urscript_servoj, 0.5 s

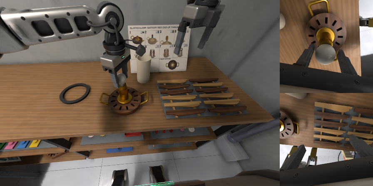R joints 112 43 -90 86 -74 106 -154, 473 -230 272, 0 0 -100, 33 -94 0, 110. L joints 101 21 -92 94 -80 92 133, 435 45 165, 0 1 -100, -87 49 0, 58. Torso joints 413. Base. Head -5 48. Camera 119 -7 425, 67 -6 -74, -9 -100 0
servoj([1.9611, 0.7499, -1.5705, 1.4925, -1.2990, 1.8555, -2.6931]) # right
rq_move(0) # right
servoj([1.7661, 0.3713, -1.6001, 1.6364, -1.3888, 1.6092, 2.3278]) # left
rq_move(121) # left
set_torso([0.413])
set_base([0.000, 0.000, 0.0000])
set_head([-0.0884, 0.8360])

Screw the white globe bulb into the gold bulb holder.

servoj([1.7786, 0.3710, -1.6168, 1.6353, -1.3764, 1.5967, 2.7013]) # left
